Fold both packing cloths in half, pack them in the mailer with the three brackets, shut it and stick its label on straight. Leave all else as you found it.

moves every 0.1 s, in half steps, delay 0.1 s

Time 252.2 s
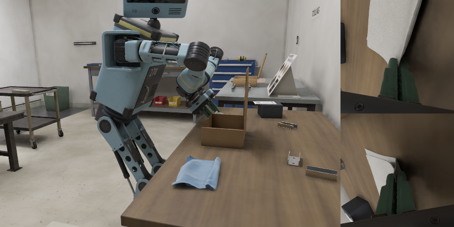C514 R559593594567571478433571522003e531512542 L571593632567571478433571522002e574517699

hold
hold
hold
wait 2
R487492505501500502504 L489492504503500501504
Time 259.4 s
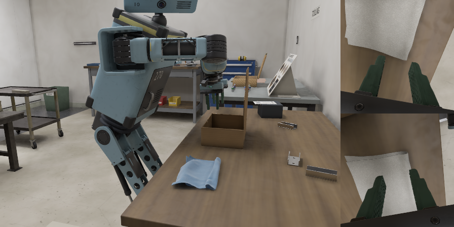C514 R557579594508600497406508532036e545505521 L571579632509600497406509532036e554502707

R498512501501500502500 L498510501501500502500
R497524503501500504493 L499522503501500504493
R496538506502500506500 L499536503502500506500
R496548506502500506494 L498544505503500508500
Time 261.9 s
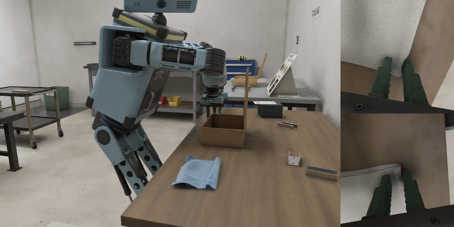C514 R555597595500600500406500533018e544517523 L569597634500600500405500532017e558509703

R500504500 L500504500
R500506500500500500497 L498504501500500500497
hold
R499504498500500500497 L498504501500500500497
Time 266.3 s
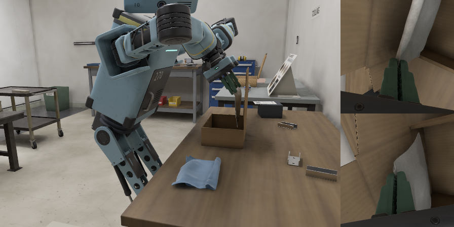C514 R565546513555581482423558526002e506487454 L578546552555581482423558526002e579479630

hold
hold
hold
hold
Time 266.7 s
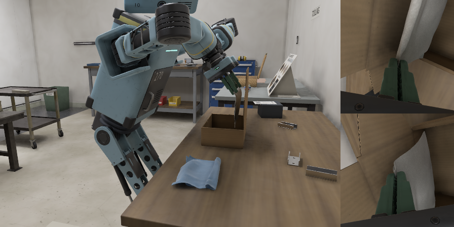C514 R565546513555581481423558526002e505487454 L578546552555581481423558526002e579480629

hold
hold
hold
hold
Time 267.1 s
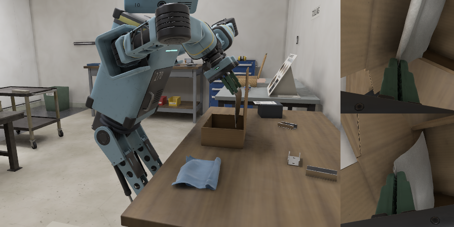C514 R565546513555581481423558526002e505487454 L578546552555581482423558526002e579480629

hold
hold
hold
hold
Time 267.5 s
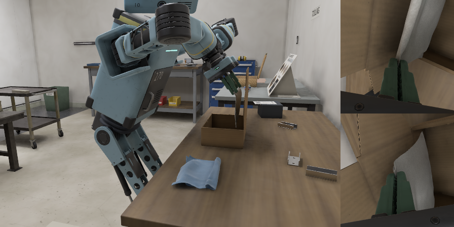C514 R565546513555581481423558526002e505487454 L578546552555581482423558526002e579480629

hold
hold
R502512499499502498500 L504512499
R505528496 L508528497
R507544495 L508542497499502498500
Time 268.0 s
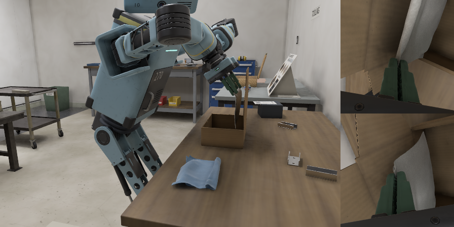C514 R565548513555581481423559526002e505487454 L579548552555581482423558526002e580480629

R507552495 L507550495
R501558497 L501556497500502500500
R496558499501500502500 L496556499501500504500e504528486
R488558502502500506500 L487556505503500508500
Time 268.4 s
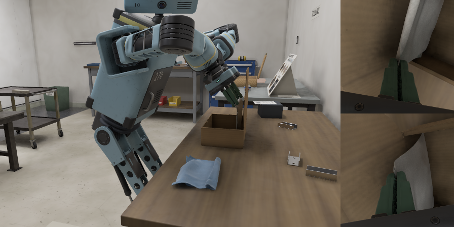C514 R566559512555581481423558527002e507494454 L580559551555581481423558527002e581487627

R479556505504500511500 L479558507504500511500
R468554511506500517500 L470556511506500517500
R462550513507500521500 L462550511507500521500
R458550515509500526500e506512504 L456550513509500525500
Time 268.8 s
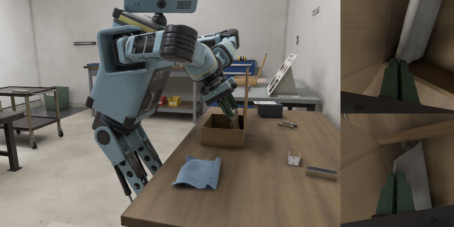C514 R561571514547587484418550528002e509500454 L575571553547587484418549529002e582494625

R457550515511500530500 L454550514510500528500
R458546515509500531500 L457546515511500530500
R457544515509500531500 L459544516509500533500
R454542514511500530500 L459544516509500531500
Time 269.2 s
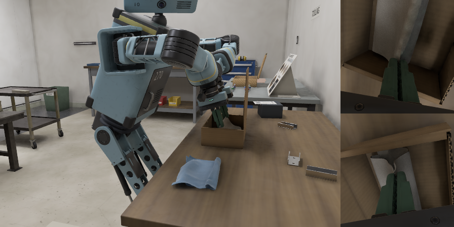C514 R552582517527596490410529531002e510504455 L565582556528596491410529532002e583501625

R456540513510500528500 L458542515510500528500e501528502
R465532508508500523500 L466534512508500523500
R477520506505500515500 L477524508505500515500
R487510505 L489512506
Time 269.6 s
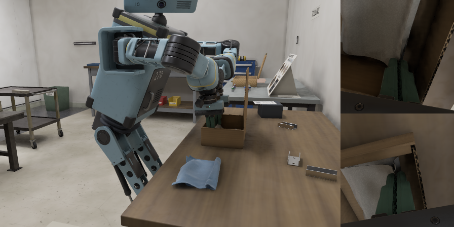C514 R543589520509600497406510532002e510508455 L557590559509600497406509533002e583507626

R496504501501500502500 L496504501501500502500
L500500500
hold
R500498500500500500515 L500498500500500500514
R500498500501500504512 L498494501501500502511
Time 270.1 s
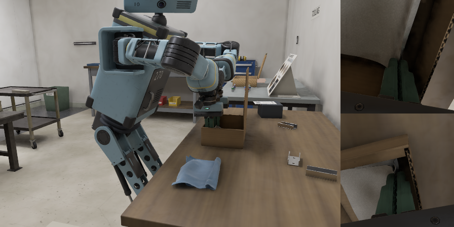C514 R542590520507600498406508533002e510509455 L556591560507600498406507533002e583509626

R503498501 L497490499501500504500
R503498501501500504500 L499492498
hold
hold
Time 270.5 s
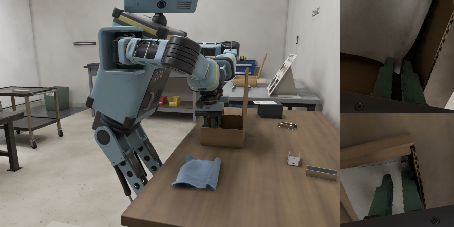C514 R543590521505600498406505533014e510509455 L556590560505600499406505533013e583508626

hold
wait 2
R497480503499500496504 L496480499497498499505
R497456503498500494508 L494456500497498497509
R501432497e492456494 L501432504
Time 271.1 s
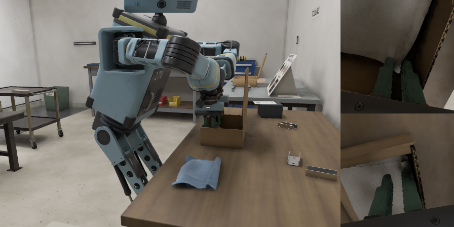C514 R542588521505600498406506533015e510508455 L556588559506600498406506532014e583507627

R504420488498500501504e487448492 L508420510500500500504
R504430475501508502500e471458483 L514428516501496502500
R500450464501518502503 L519446523501492504503
R494468447501526504500 L523466534501488504500
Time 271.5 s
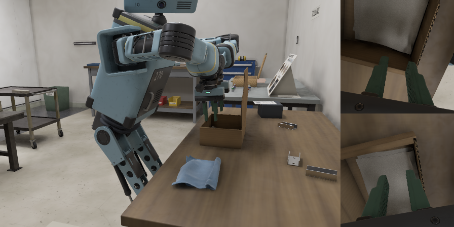C514 R543573518507600497406507535026e506499453 L557573561506600497405507531026e583498631

R490474434503530503503 L527478548501488504503
R486478424503532503500 L533482558501486504500
R482482419501532504503 L536482566501486504503e495484576
R482488417501532504500 L536486568501486504500
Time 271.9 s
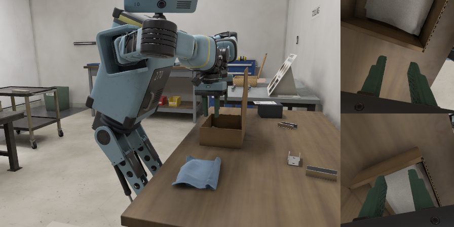C514 R541567505504600498416504554032e492497445 L563567571504600498403504522032e584495644

R482490417501532504504e424504478 L536490566501486504504
R488492422501534504500e438500486 L537494563501486504500
R493496432501532502500 L537496557501486504500
R500498445502532499500 L534498543501486502500
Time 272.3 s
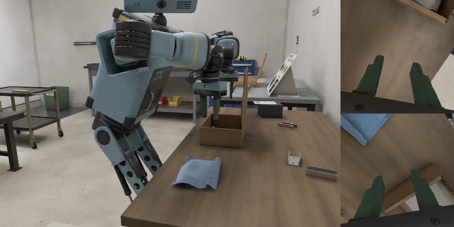C514 R537564487501600499432501573039e476498441 L571564585501600499401501511039e582494661

R507500453502532495504 L534498531498484501504
R512502456502532493500 L536500524496484499500
R517502458501530491500 L541502522493484498500
R523502458501530491500 L547504520493484498500
